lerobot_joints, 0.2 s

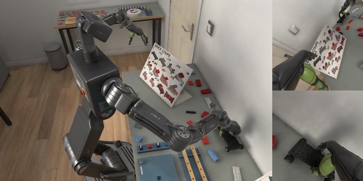R joints 49 63 -61 74 51 -46 43, 554 -501 60, 0 0 -100, 93 -38 0, 57, tips 15 11 125, 24 83 125, 7 83 125, -10 41 58, -22 41 52. L joints 72 69 -49 113 92 -77 2, 446 266 325, 0 0 -100, -77 64 0, 96, tips 15 12 123, 21 -106 124, 4 -106 125, -13 -107 122, -28 -104 102. Torso joints 467. Base. Camera -215 -843 1061, 36 64 -68, 85 -53 -5
{"right_j1.pos": 48.6, "right_j2.pos": 63.4, "right_j3.pos": -61.1, "right_j4.pos": 74.3, "right_j5.pos": 50.6, "right_j6.pos": -46.2, "right_j7.pos": 42.9, "right_grip.pos": 59, "right_thumb_x.pos": 15.1, "right_thumb_y.pos": 11.2, "right_thumb_z.pos": 124.5, "right_index_x.pos": 23.6, "right_index_y.pos": 83.0, "right_index_z.pos": 125.3, "right_middle_x.pos": 7.0, "right_middle_y.pos": 83.2, "right_middle_z.pos": 125.2, "right_ring_x.pos": -9.5, "right_ring_y.pos": 40.9, "right_ring_z.pos": 57.6, "right_little_x.pos": -21.6, "right_little_y.pos": 41.0, "right_little_z.pos": 52.2, "left_j1.pos": 71.6, "left_j2.pos": 69.4, "left_j3.pos": -48.7, "left_j4.pos": 113.5, "left_j5.pos": 92.3, "left_j6.pos": -77.4, "left_j7.pos": 2.4, "left_grip.pos": 100, "left_thumb_x.pos": 15.0, "left_thumb_y.pos": 12.0, "left_thumb_z.pos": 123.1, "left_index_x.pos": 21.1, "left_index_y.pos": -105.7, "left_index_z.pos": 124.2, "left_middle_x.pos": 4.0, "left_middle_y.pos": -106.2, "left_middle_z.pos": 125.3, "left_ring_x.pos": -12.5, "left_ring_y.pos": -106.9, "left_ring_z.pos": 121.5, "left_little_x.pos": -28.1, "left_little_y.pos": -104.4, "left_little_z.pos": 102.2, "t1.pos": 467.3, "forward.pos": 0.0, "left.pos": 0.0, "turn_left.pos": 0.0}

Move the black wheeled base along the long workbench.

{"right_j1.pos": 48.7, "right_j2.pos": 67.2, "right_j3.pos": -60.2, "right_j4.pos": 85.2, "right_j5.pos": 49.4, "right_j6.pos": -51.2, "right_j7.pos": 46.6, "right_grip.pos": 44, "right_thumb_x.pos": 19.1, "right_thumb_y.pos": 58.2, "right_thumb_z.pos": 109.5, "right_index_x.pos": 21.5, "right_index_y.pos": 57.4, "right_index_z.pos": 120.4, "right_middle_x.pos": 6.1, "right_middle_y.pos": 58.5, "right_middle_z.pos": 118.4, "right_ring_x.pos": -10.5, "right_ring_y.pos": 41.7, "right_ring_z.pos": 55.9, "right_little_x.pos": -21.5, "right_little_y.pos": 41.9, "right_little_z.pos": 50.5, "left_j1.pos": 71.6, "left_j2.pos": 69.5, "left_j3.pos": -48.7, "left_j4.pos": 113.5, "left_j5.pos": 92.3, "left_j6.pos": -77.3, "left_j7.pos": 2.4, "left_grip.pos": 100, "left_thumb_x.pos": 15.0, "left_thumb_y.pos": 12.0, "left_thumb_z.pos": 123.1, "left_index_x.pos": 21.1, "left_index_y.pos": -105.6, "left_index_z.pos": 124.2, "left_middle_x.pos": 4.0, "left_middle_y.pos": -106.2, "left_middle_z.pos": 125.3, "left_ring_x.pos": -12.6, "left_ring_y.pos": -106.9, "left_ring_z.pos": 121.5, "left_little_x.pos": -28.1, "left_little_y.pos": -104.4, "left_little_z.pos": 102.2, "t1.pos": 467.3, "forward.pos": 0.1, "left.pos": 0.1, "turn_left.pos": 0.0}
